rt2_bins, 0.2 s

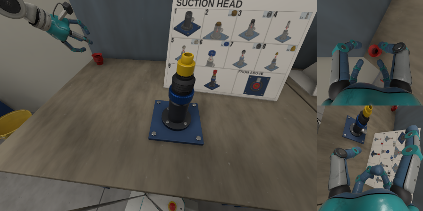R 398 -181 284, 18 68 -71, 97 -25 0, 56, tips 0 -35 123, 87 0 115, 0 34 123, 17 0 79. L 579 474 127, 74 -19 -65, -26 -97 0, 53, tips 0 33 123, 33 0 123, 0 -33 123, -34 0 123. Base. Head 16 48. Camera 152 22 302, 64 18 -74, 27 -96 0

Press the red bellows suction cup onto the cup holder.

0 128 128 128 128 128 128 143 128 128 128 128 128 128 128 128 128 128 128 128 138 136 114 124 121 133 147 128 128 128 128 128 128 128 128 128 128 128 128 128 128 128 128 128
